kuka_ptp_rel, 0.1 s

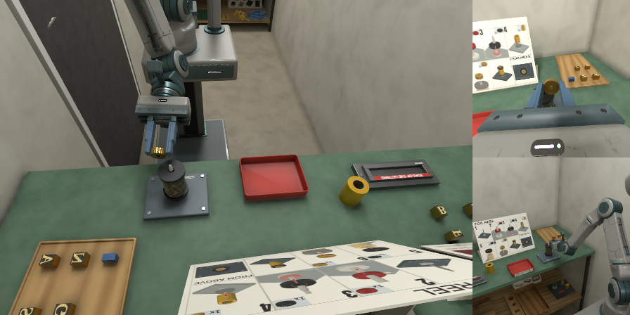R joints 26 36 32 126 14 -56 -24, 672 -20 148, 96 -12 -27, -12 -99 0, 31. Torso joints 513. Camera 1046 75 562, -63 12 -77, 13 99 4

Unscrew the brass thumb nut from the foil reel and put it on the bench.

PTP_REL {A1 -0.27, A2 -2.26, A3 -2.01, A4 -2.56, A5 4.42, A6 10.19, A7 -3.09}
GRIP(20.0)
